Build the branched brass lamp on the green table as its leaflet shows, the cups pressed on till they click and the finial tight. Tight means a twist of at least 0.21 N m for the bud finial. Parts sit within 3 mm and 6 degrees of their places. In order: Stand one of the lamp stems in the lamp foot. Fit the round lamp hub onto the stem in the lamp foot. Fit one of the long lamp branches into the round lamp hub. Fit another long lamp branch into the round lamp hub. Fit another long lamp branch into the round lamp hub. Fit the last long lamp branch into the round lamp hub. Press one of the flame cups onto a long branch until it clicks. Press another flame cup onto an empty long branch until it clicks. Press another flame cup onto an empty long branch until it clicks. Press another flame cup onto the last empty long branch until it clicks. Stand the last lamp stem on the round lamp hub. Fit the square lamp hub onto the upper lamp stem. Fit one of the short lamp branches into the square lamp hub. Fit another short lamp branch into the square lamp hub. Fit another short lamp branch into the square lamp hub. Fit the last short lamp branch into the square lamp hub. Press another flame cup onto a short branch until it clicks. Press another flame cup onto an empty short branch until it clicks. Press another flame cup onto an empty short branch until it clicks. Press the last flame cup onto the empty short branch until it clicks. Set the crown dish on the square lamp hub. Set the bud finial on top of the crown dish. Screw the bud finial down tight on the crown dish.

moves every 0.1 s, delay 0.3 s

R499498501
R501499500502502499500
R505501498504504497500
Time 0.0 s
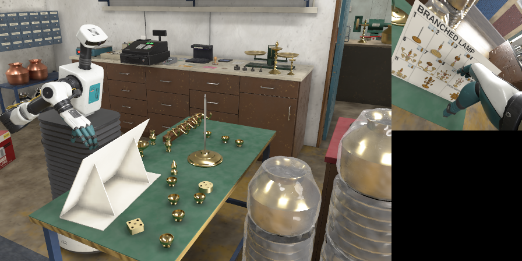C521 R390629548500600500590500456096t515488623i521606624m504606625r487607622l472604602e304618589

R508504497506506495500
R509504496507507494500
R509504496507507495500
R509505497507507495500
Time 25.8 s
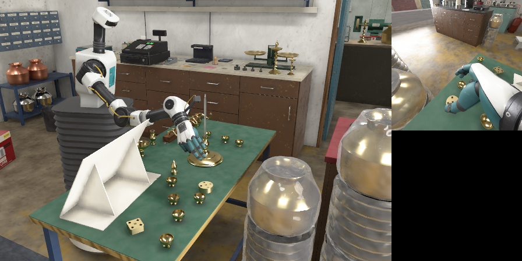C521 R505640550557582495491500400084t515497624i524596625m506596625r490540566l478539560e417627622

R498490501
R498478501
R499465501
R499455502
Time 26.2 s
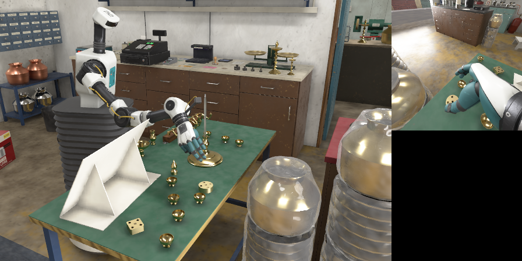C521 R505641550556583495491500400084t515497624i524596625m506596625r490540566l478539560e418628622

R499454502
R498462501
R499476501
R499488501
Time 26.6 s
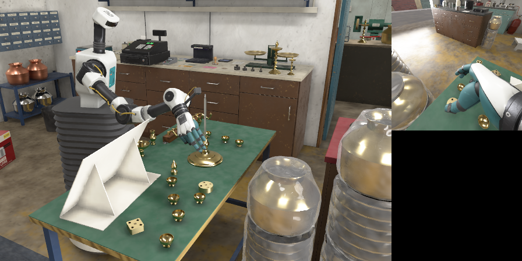C521 R505629550556582495491500400084t515497624i524596625m506596625r490540566l478539560e420623621

hold
hold
B502501501
B510505502
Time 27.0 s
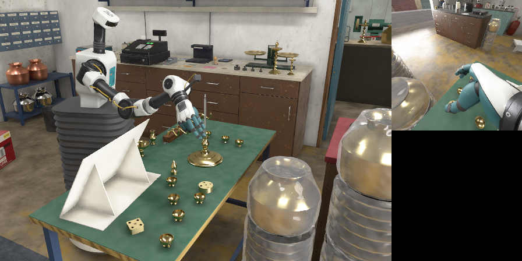C521 R505618550556582495491500400084t515497624i524596625m506596625r490540566l478539560e423617621

B521511504
B529516506
B532519508
B531518507
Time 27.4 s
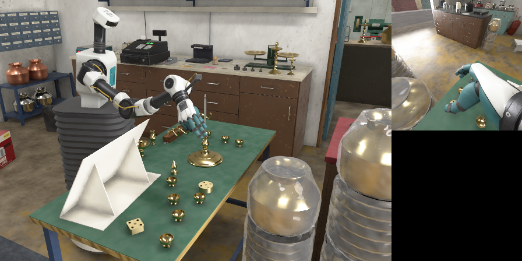C521 R507618551557582495491500400084t515497624i524596625m506596625r490540566l478539560e425617622

B524513505
B513507503
hold
hold
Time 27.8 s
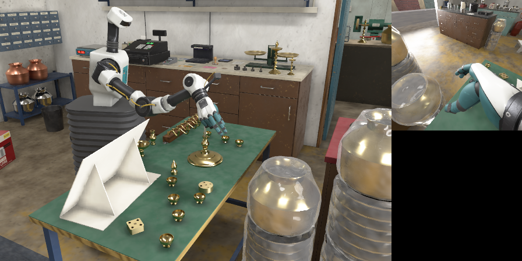C521 R527618561556583496494500400084t515497624i524596625m506596625r490540566l478539560e441617629

hold
hold
hold
hold
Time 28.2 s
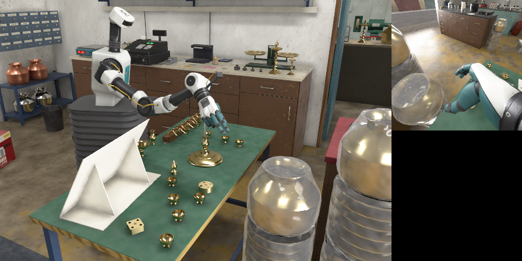C521 R527618561557582497494500400084t515497624i524596625m506596625r490540566l478539560e444618630

hold
hold
R498497501
hold
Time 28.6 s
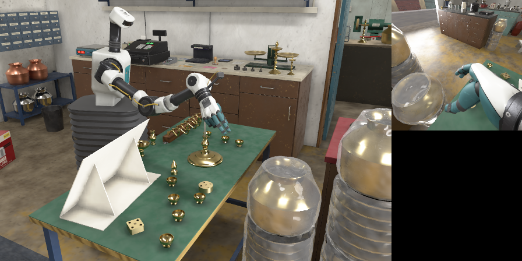C521 R529618562556582497494500400084t515497624i524596625m506596625r490540566l478539560e445617631

R498500501
R492510499500501500500
R484522496
R476534492500502501500
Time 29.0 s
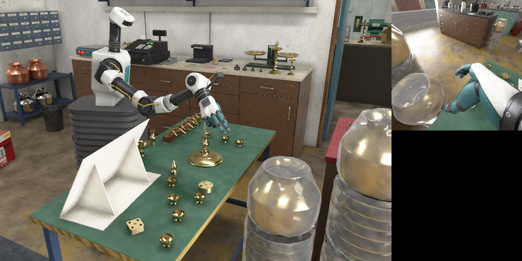C521 R528618562556582497494500400084t515497624i524596625m506596625r490540566l478539560e444617630

R470541490500503501500
R468546490500503500500
R468547490500503500500
R468548489500503501500
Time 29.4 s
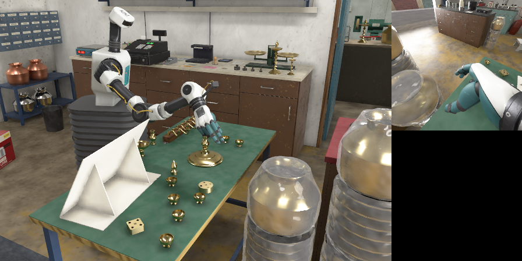C521 R521630559556583495491500400084t515497624i524596625m506596625r490540566l478539560e438625628

R469549489500503501500
R474549490500503501500
R481545492500503501500
R493534495
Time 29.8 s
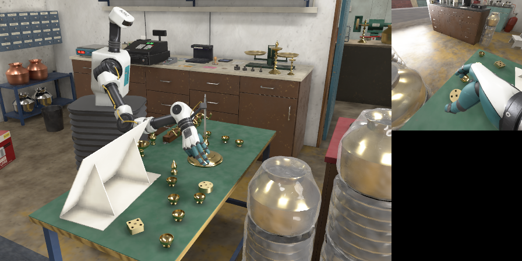C521 R508651554555583493487500401084t515497624i524596625m506596625r490540566l478539560e420637622

R502521498500501500500
R503508500
R500501501
R499498501
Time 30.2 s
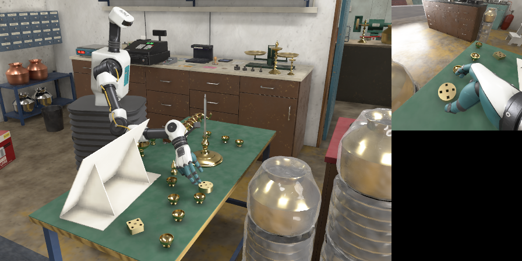C521 R502670551554584491483500401084t515497624i524596625m506596625r490540566l478539560e412642623

hold
R501500501
R506509500
R510517499499501500500
R512518500
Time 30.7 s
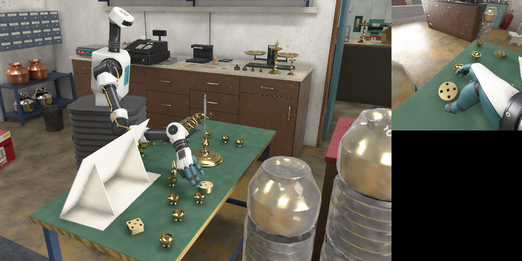C521 R503671550554584491483500401084t515497624i524596625m506596625r490540566l478539560e413642623

R510514500
R504506500
hold
hold
